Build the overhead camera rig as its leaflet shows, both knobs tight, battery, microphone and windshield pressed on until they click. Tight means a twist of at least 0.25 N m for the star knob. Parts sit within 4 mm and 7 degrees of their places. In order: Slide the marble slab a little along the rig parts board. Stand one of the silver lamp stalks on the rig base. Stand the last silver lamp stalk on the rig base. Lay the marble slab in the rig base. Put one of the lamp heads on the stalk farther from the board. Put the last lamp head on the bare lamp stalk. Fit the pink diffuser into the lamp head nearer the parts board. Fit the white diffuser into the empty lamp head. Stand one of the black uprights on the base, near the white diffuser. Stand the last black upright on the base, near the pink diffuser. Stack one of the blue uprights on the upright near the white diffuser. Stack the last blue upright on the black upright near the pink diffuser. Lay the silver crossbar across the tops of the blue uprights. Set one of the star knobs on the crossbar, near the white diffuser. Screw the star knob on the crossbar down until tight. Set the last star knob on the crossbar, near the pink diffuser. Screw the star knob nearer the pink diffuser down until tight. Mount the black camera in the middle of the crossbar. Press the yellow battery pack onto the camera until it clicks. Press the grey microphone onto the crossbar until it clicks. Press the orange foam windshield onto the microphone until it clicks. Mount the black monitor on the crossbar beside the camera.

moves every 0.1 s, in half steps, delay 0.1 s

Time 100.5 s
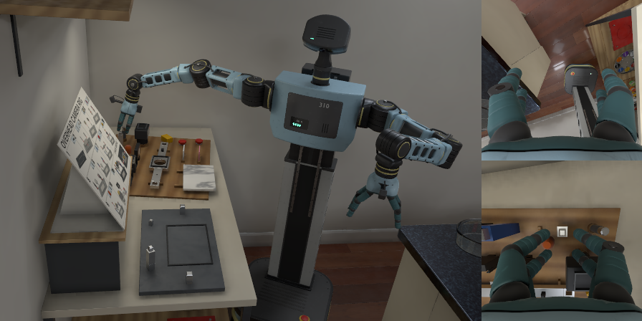C528 R390720725474597499498500600033t519476631i519524631m481525631r481476631e476645708 L607678515500600500406500533112t519566631i519434631m481434631r481566631e665644559

hold
hold
R503498499
hold
hold
R504498501
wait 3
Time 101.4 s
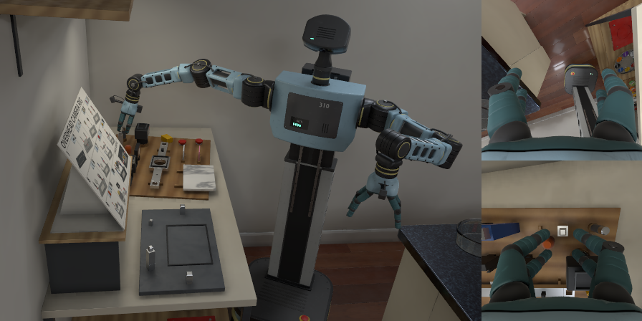C528 R390720725474597499498500600033t519476631i519524631m481525631r481476631e476645709 L607678515500600500406500533112t519566631i519434631m481434631r481566631e665644559

R503508502
R503520502502502501500
R503530502
R503534502
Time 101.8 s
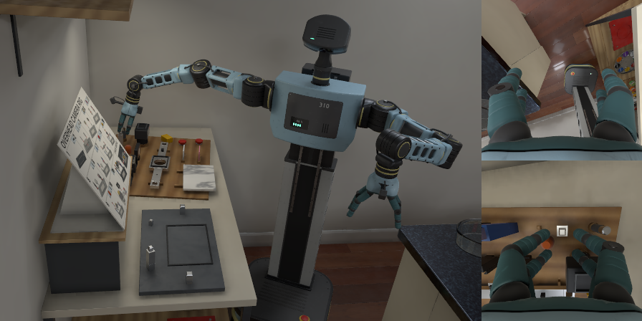C528 R391721726474597500498500600033t519476631i519524631m481525631r481476631e476646708 L607678515500600500406500533112t519566631i519434631m481434631r481566631e665644559

R503534502
R503534502
R502530501
R503528499
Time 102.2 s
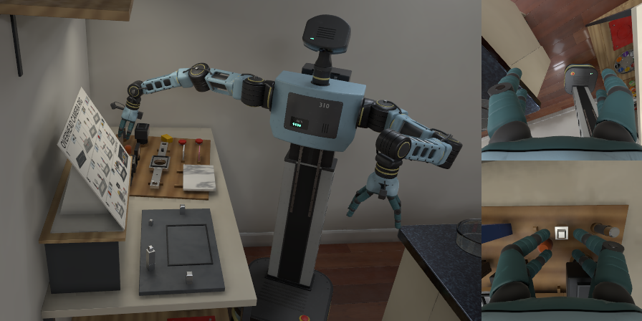C528 R391728726473596500498499600033t519476631i519524631m481525631r481476631e475649707 L607678515500600500406500533112t519566631i519434631m481434631r481566631e665644559

R502516501
hold
hold
hold
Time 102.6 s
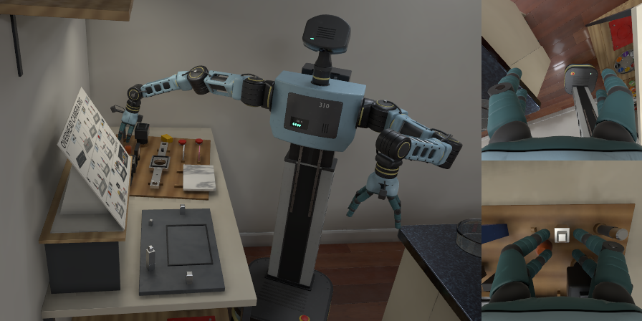C528 R391731726473596500498499600033t519476631i519524631m481525631r481476631e474651706 L607678515500600500406500533112t519566631i519434631m481434631r481566631e665644559

Rt500505500i500494500m500494500r500506500
Rt500511500i500488500m500488500r500512500
Rt500511500m500488500
Rt500506498i500490497m500490497r500510497
Rt500513494i500478490m500479490r500521490
